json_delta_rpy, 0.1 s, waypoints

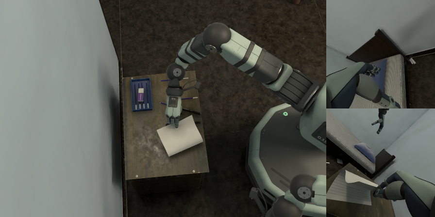R 343 -478 475, 29 26 -92, 81 45 38, 0, tips 11 35 106, 14 45 106, 5 37 58, -8 35 51. L 544 -48 634, 0 0 -100, -100 0 0, 81, tips 13 10 103, 18 -89 104, 3 -89 105, -11 -90 102. Camera 702 -156 1677, -29 -31 -91, -65 76 -5

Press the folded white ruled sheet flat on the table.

{"right": {"position": {"x": 22.1, "y": 18.2, "z": -19.0}, "rotation": {"roll": -1.8, "pitch": 1.6, "yaw": -0.2}, "grip": 0.01, "thumb": {"thumb_x": 1.8, "thumb_y": 8.2, "thumb_z": -2.6}, "index": {"index_x": 1.1, "index_y": -7.8, "index_z": -2.6}, "middle": {"middle_x": 0.0, "middle_y": 0.0, "middle_z": 0.1}, "ring": {"ring_x": 0.0, "ring_y": 0.1, "ring_z": 0.0}}, "left": {"position": {"x": -0.3, "y": 0.1, "z": 0.0}, "rotation": {"roll": -0.1, "pitch": 0.0, "yaw": 0.0}}}
